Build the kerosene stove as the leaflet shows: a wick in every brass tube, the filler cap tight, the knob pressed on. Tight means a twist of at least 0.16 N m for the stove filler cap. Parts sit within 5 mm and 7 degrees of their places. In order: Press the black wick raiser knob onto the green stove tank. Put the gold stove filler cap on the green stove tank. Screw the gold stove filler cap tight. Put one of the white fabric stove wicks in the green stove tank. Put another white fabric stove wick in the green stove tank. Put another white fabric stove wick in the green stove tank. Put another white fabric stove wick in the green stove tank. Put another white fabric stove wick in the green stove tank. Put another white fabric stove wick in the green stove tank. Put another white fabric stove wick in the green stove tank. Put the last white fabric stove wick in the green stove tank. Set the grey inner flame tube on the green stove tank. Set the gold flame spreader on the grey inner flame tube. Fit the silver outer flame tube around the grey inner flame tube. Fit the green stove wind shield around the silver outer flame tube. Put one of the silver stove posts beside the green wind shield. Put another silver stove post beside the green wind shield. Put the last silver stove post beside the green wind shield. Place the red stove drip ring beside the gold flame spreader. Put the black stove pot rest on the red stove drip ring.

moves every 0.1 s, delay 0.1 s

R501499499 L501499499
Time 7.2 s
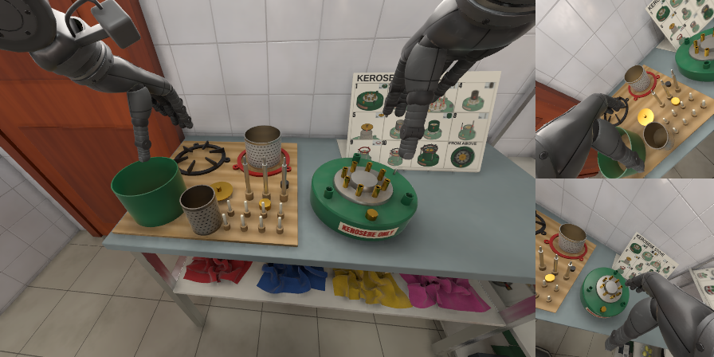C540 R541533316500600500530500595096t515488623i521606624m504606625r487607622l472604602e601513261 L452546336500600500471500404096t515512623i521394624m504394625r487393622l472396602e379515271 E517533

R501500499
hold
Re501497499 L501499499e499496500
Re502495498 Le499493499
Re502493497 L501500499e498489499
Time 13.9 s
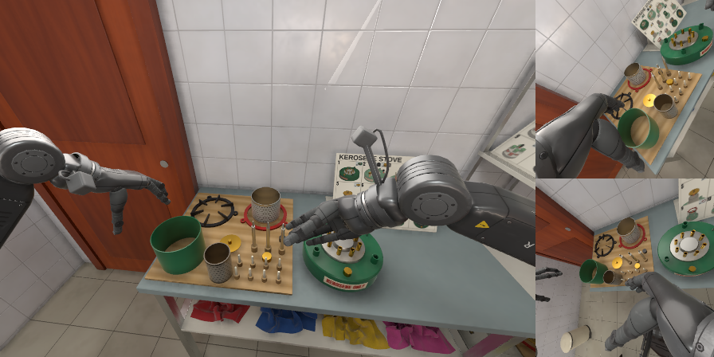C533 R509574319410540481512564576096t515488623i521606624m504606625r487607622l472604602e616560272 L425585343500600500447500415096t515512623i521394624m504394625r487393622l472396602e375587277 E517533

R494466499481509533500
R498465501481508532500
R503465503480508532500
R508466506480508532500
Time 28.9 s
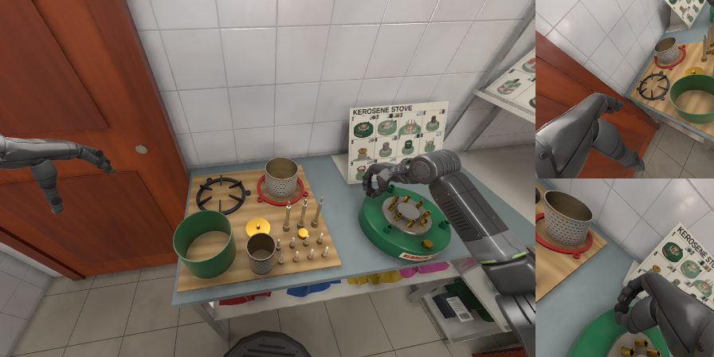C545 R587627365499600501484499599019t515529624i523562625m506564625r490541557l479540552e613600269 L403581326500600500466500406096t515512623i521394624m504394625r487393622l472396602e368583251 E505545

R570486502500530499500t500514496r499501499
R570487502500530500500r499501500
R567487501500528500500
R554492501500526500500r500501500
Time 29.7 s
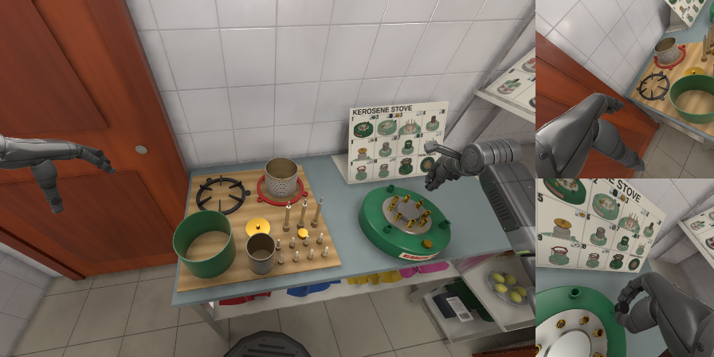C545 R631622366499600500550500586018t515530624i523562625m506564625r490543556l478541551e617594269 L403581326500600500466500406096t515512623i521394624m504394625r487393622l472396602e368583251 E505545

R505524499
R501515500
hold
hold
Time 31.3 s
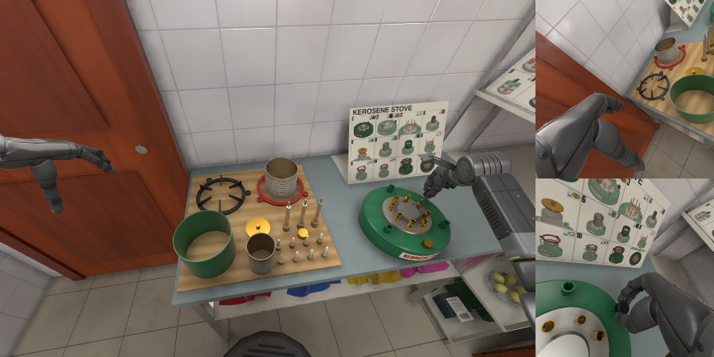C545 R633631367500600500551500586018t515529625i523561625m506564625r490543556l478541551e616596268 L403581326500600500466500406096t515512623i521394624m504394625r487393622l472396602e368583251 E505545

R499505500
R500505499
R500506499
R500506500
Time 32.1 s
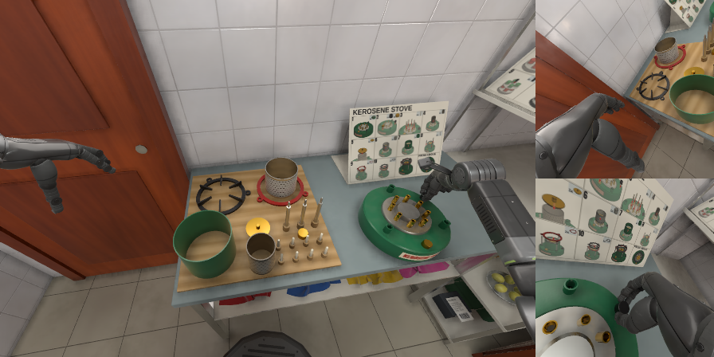C545 R633635367498600502551499586018t515529625i523561625m506564625r490543556l478541551e615598267 L403581326500600500466500406096t515512623i521394624m504394625r487393622l472396602e368583251 E505545

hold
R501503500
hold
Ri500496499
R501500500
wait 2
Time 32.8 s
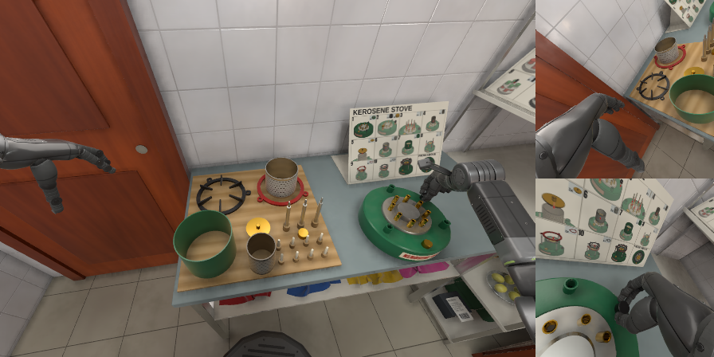C545 R633635367498600502551499586018t515529624i524561625m506563625r490543556l478541551e616598267 L403581326500600501466501406096t515512623i521394624m504394625r487393622l472396602e368583252 E505545

hold
R500500500
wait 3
R501500500
hold
R500499500
hold
hold
Rt500508498i499498499m500495498
Rt500501500i500499500m500499500
Rt500499500i500501500m500501500
Rt500499500i500502500m500501500
Rt500499500i500502500m500502500
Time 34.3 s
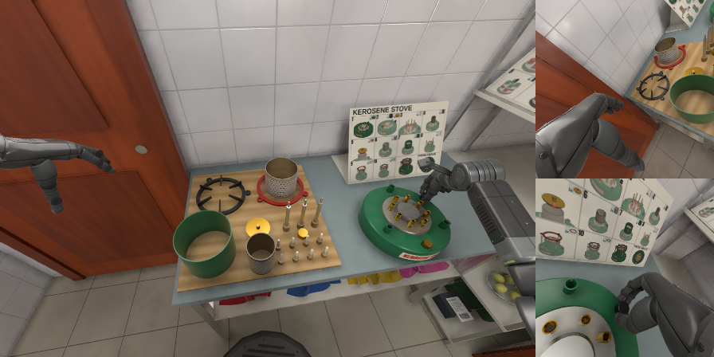C545 R633635367498600502551499586022t515527625i524562625m506565625r490543556l478541551e615598267 L403581326500600500466500406096t515512623i521394624m504394625r487393622l472396602e368583251 E505545

Rt500498500i500503500m500503500
Rt500494499i500508500m500507500r500499502l500499501
Rm500505500r500497504l500499503
Rt500497500r500498506l501497504
Ri500502500r500500504l501499505
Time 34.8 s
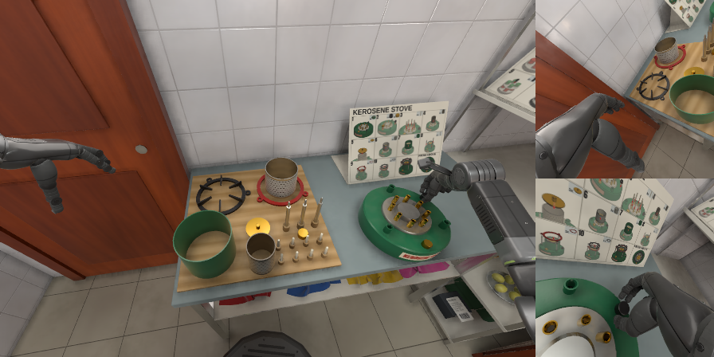C545 R633635367498600502551499586033t515522624i524570625m506571625r490542558l478541552e615598267 L403581326500600500466500406096t515512623i521394624m504394625r487393622l472396602e368583251 E505545

R500497499r500500503
R500489499r500500502l500500503
R499480499r500500502
R496472499r500500502l500500502
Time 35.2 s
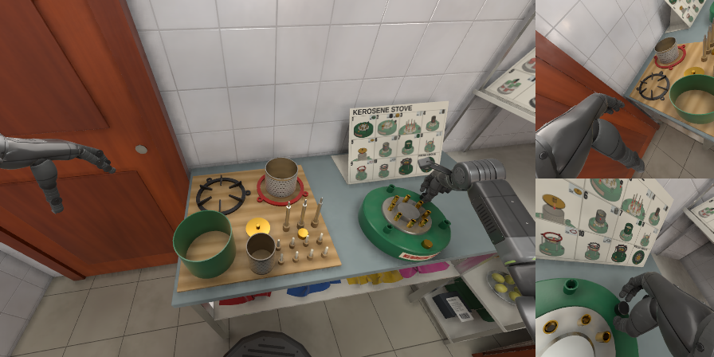C545 R633634367498600502551499586035t515522625i524571625m506571625r490541563l479539557e616598267 L403581326500600500466500406096t515512623i521394624m504394625r487393622l472396602e368583251 E505545

R491472497500497499500r500500502
R485477496502489498500
R479484494504481497500
R473490492505475497500
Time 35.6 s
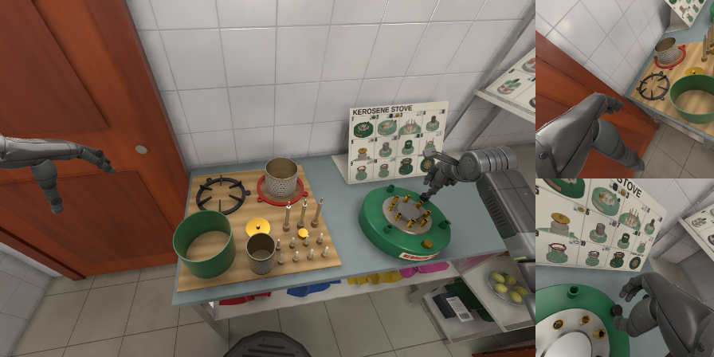C545 R630625366499600503547498588035t515522625i524571625m506571625r490541565l478539559e617595267 L403581326500600500466500406096t515512623i521394624m504394625r487393622l472396602e368583251 E505545

R472494491505475497500
R476499492504480498500
R483506495503487499500
R491513497
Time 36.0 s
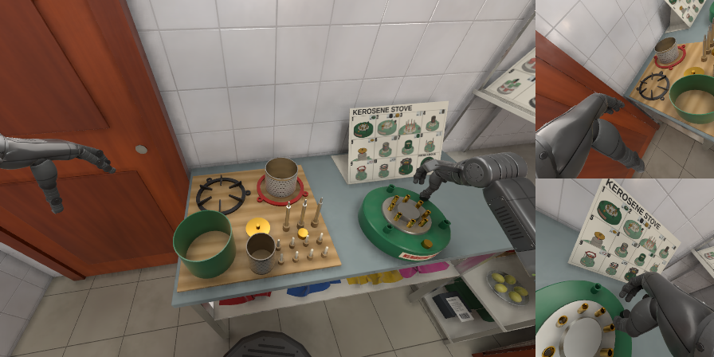C545 R620622364502600509518490598035t515522625i524571625m506571625r490541565l478539559e620596260 L403581326500600500466500406096t515512623i521394624m504394625r487393622l472396602e368583252 E505545

R495515499501498500500
R498510499
hold
R500500500
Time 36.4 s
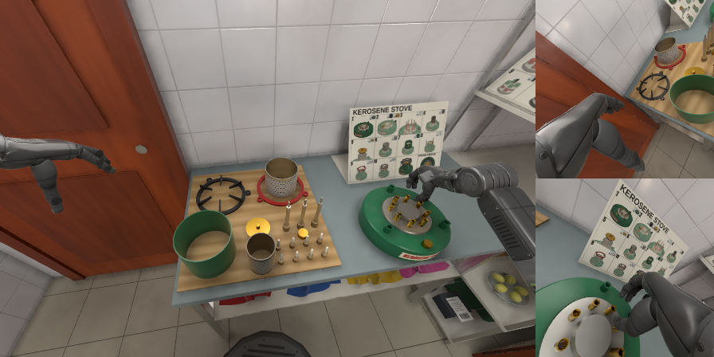C545 R617627363502599511513489599035t515522625i524571625m506571625r490541565l478539559e620598258 L403581326500600500466500406096t515512623i521394624m504394625r487393622l472396602e368583251 E505545

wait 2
Rt500498500i499504501m500498499
Rt500489501i498514502m499486490
Rt500477501i496525501m499474471
Rt500471499i493526499m500477460
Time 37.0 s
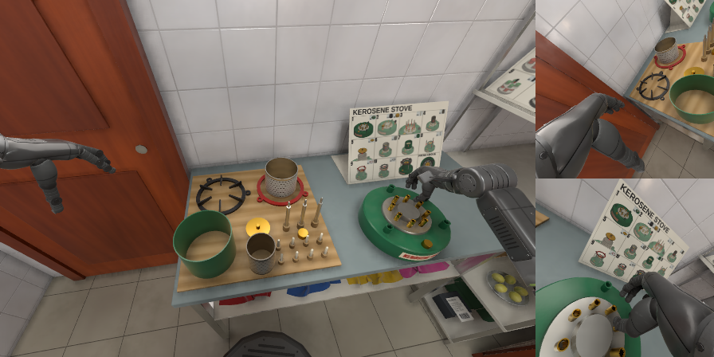C545 R617627363502599511513489599038t515518625i523577626m506566622r490541565l478539559e620598258 L403581326500600500466500406096t515512623i521394624m504394625r487393622l472396602e368583251 E505545

Rt500477497i494519496m501488464
Ri496510497m501499481
Ri498504499m500500492
Rm500500496
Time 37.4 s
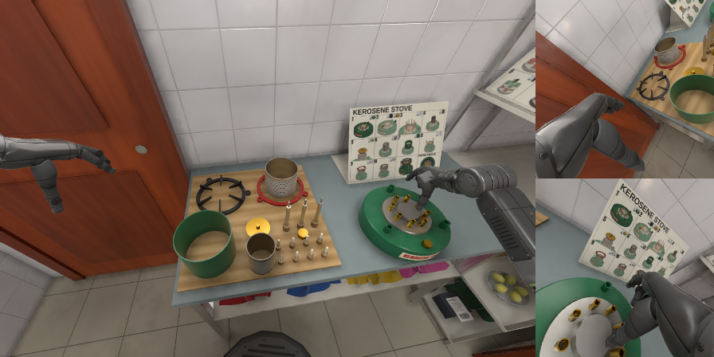C545 R617627363502599511513489599070t515489623i516605624m506544578r490541565l478539559e620598258 L403581326500600500466500406096t515512623i521394624m504394625r487393622l472396602e368583251 E505545

hold
R500498499t500506502i500498501
R500491499t500511502i500493502
R499482499t500511501i500489502
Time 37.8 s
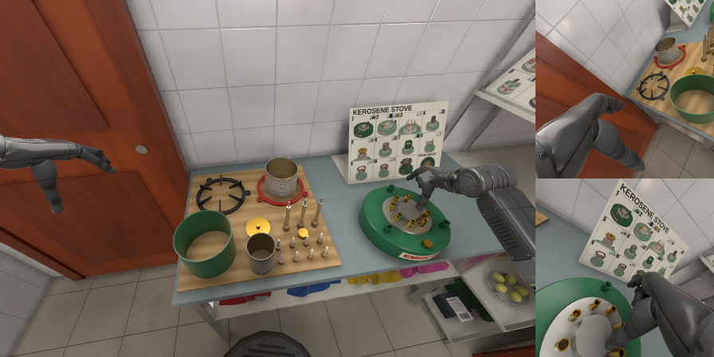C545 R617627363502599511513489599071t515489623i515605624m506544574r490541565l478539559e620598258 L403581326500600500466500406096t515512623i521394624m504394625r487393622l472396602e368583251 E505545

R495480499501497499500t500511500i500488501
R490485497501492499500t500509500i500489500
R478491494503483497500t500510500i500490500
R467494491505475496500t500511500i500490500
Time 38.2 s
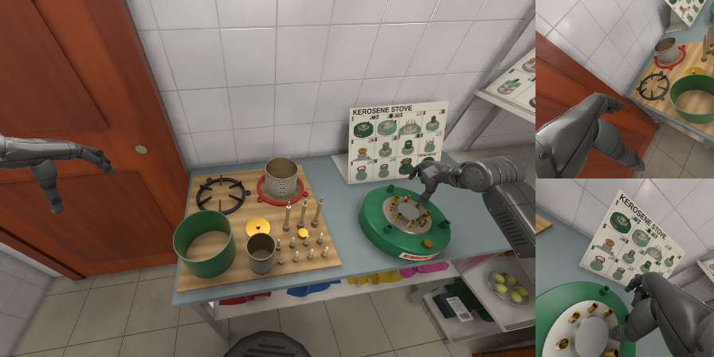C545 R615621363502599512509488599049t515504625i515591626m506544574r490541565l478539559e621596258 L403581326500600500466500406096t515512623i521394624m504394625r487393622l472396602e368583251 E505545

R457495488507468495500t500510500i500490500
R454494486508465495500t500509500i500491500
R452494486508464495500t500507499i500492499
R452495486508464495500t500497500i500498500
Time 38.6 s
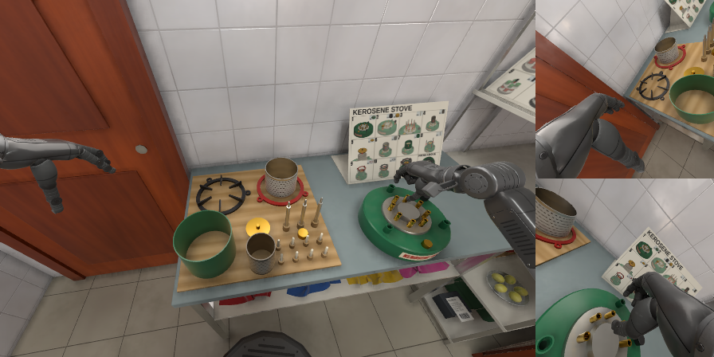C545 R601619359502598521471481594030t515516625i515578626m506544574r490541565l478539559e623595253 L403581326500600500466500406096t515512623i521394624m504394625r487393622l472396602e368583251 E505545

R451495487507463496500t500501500i500499500
R451495487507463496500t501512498i501487498m500500499r500500499l501500499
R452494487508463495500t500501500i500499500m500500501r500499501l501500500
R452495487508463495500t500499500m500500501
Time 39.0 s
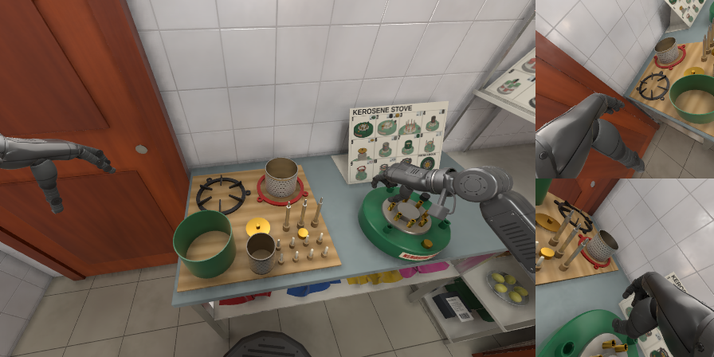C545 R583617354497595530431476568023t515520624i516572625m506544574r490541565l479539559e623595254 L403581326500600500466500406096t515512623i521394624m504394625r487393622l472396602e368583252 E505545

R453494488508464495500l500500501
R452495488507464495500
R452494488508463495500t500499500
R453494487508463495500
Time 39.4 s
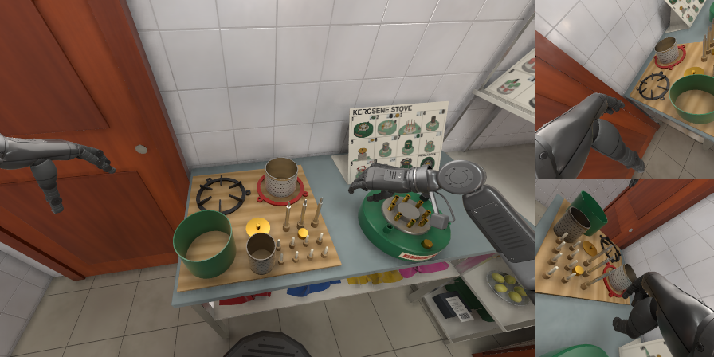C545 R564615350488592536406477526024t515519624i515574626m506544574r490540566l479539560e619598260 L403581326500600500466500406096t515512623i521394624m504394625r487393622l472396602e368583252 E505545

R453494487508464495500
R454495488507465495500
R456496489507464495500
R461497491507464495500
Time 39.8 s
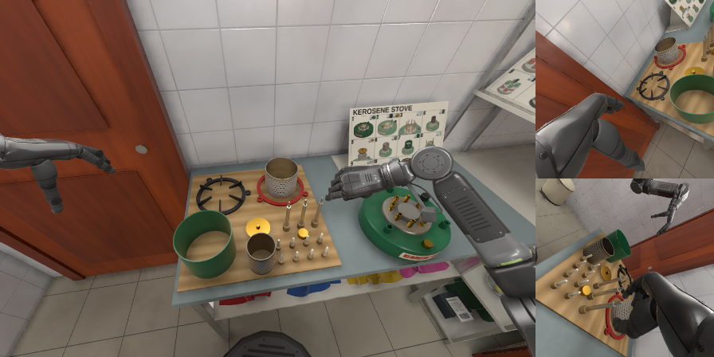C545 R546613345477590537404484478025t515519624i515574626m506544574r490540566l479539560e612599272 L403581326500600500466500406096t515512623i521394624m504394625r487393622l472396602e368583251 E505545

R468501492506469495500
R476505494505477496500
R483517494503487498500
R487529495
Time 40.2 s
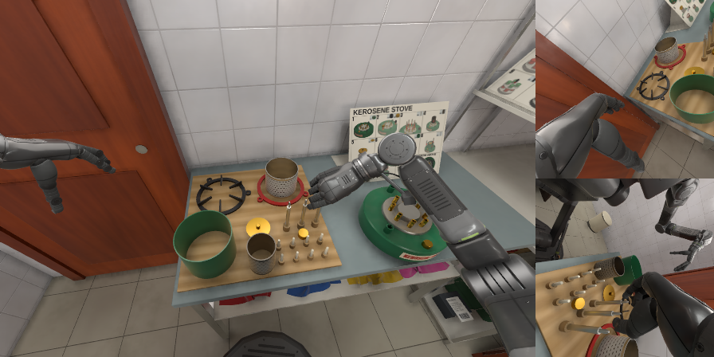C545 R532613341468589533420493440025t515519624i515574626m506544574r490540566l479539560e603599283 L403581326500600500466500406096t515512623i521394624m504394625r487393622l472396602e368583251 E505545

R492540496
R496544498
R500538500
R501529500
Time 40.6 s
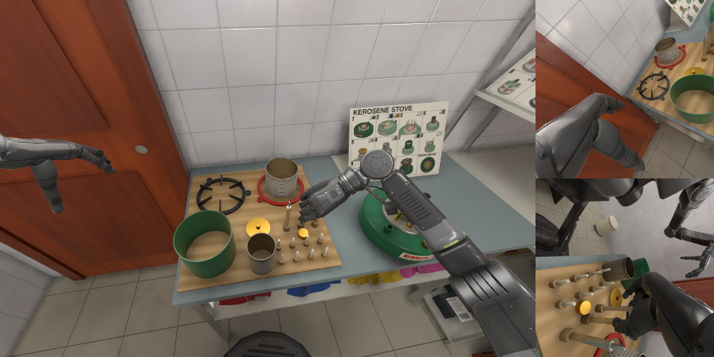C545 R528627340467588533423494437025t515519624i515574626m506544574r490540566l479539560e600604281 L403581326500600500466500406096t515512623i521394624m504394625r487393622l472396602e368583251 E505545

R502516500
R501508499
hold
hold
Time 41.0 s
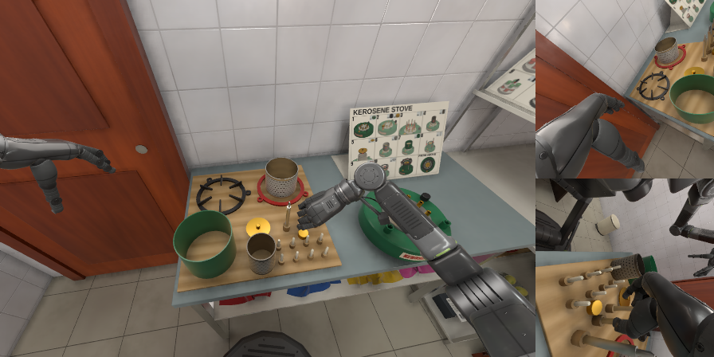C545 R528635340467588533423494437025t515519624i515574626m506544574r490540566l479539560e599607279 L403581326500600500466500406096t515512623i521394624m504394625r487393622l472396602e368583251 E505545

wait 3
R502499499
hold
hold
R502499500
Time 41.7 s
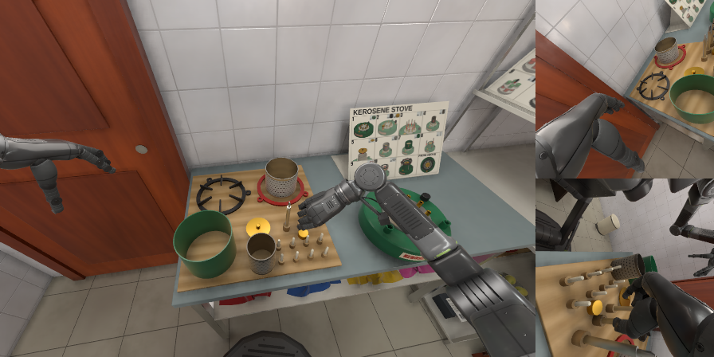C545 R529635340467588533423494437025t515519624i515574626m506544574r490540566l479539560e599607278 L403581326500600500466500406096t515512623i521394624m504394625r487393622l472396602e368583251 E505545

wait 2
R502507499
R502516498
R502524498
R502525499
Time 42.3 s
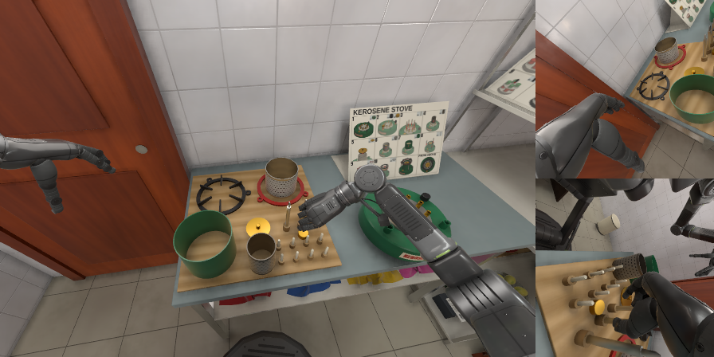C545 R529637340467588533423494437025t515519624i515574626m506544574r490540566l479539560e599607278 L403581326500600500466500406096t515512623i521394624m504394625r487393622l472396602e368583251 E505545

R501524499
R501520499
R501512499
R501505500
